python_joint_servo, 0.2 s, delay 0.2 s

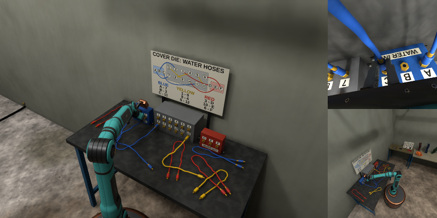R joints -6 -4 111 -21 44 38, 717 9 77, 53 -20 -82, 35 94 0, 17. Base. Camera -718 -495 1220, 80 19 -57, 22 -97 0
arm.servo_j([-0.098, -0.076, 1.936, -0.371, 0.763, 0.655])
arm.gripper.move(0.017)
base.move(0.000, 0.000, 0.000)

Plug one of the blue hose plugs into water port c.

arm.servo_j([-0.089, -0.057, 1.917, -0.367, 0.759, 0.645])
arm.gripper.move(0.000)
